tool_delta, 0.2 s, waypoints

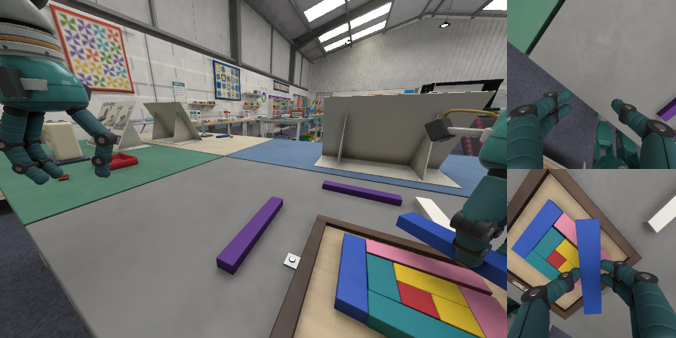R 245 139 142, 0 100 0, 95 0 30, 25, tips 0 -22 145, 12 19 146, -12 19 147. L -280 88 248, 0 100 0, 99 0 15, 57, tips 0 38 145, 12 -36 147, -12 -37 147. Base. Camera 219, 0 33 94, 100 0 0

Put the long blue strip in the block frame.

R486443500501500467486t500512496i500493497m500489496 L500500500500500499499t500500500i500500500m500500500 B500500500
